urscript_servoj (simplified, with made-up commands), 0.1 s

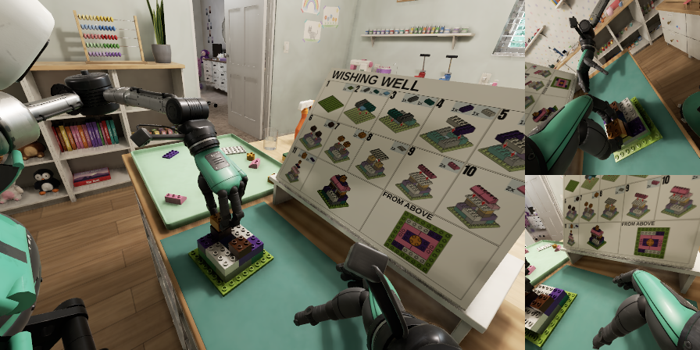R joints 92 108 -85 125 -52 33 -172, 462 -292 64, 0 70 -72, 100 0 0, 96, tips 15 -12 123, 21 106 124, 4 106 125, -13 107 122, -28 104 102. L joints 116 35 -91 114 104 -53 -13, 432 -62 85, 1 -3 -100, 0 100 -3, 26, tips 15 -25 124, 24 -66 125, 6 -67 124, -10 -43 56, -22 -42 51. Torso joints 105. Camera 222 -382 393, 63 62 -48, 72 -70 4
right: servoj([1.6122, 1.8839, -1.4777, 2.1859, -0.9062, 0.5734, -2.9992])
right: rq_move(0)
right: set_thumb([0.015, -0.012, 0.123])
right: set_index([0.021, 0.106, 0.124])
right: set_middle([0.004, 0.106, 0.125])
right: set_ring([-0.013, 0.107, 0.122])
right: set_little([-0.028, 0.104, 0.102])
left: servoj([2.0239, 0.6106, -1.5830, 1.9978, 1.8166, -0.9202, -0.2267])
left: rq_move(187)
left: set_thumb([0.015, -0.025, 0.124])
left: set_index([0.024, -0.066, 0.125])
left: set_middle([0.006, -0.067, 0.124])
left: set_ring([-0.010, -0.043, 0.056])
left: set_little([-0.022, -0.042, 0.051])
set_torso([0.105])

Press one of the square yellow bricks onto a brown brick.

right: servoj([1.6130, 1.8824, -1.4758, 2.1839, -0.9061, 0.5753, -2.9976])
left: servoj([2.0124, 0.6106, -1.5964, 2.0018, 1.8058, -0.9124, -0.2278])
left: rq_move(226)
left: set_thumb([0.018, -0.052, 0.115])
left: set_index([0.022, -0.052, 0.121])
left: set_middle([0.006, -0.056, 0.121])
left: set_little([-0.021, -0.042, 0.051])
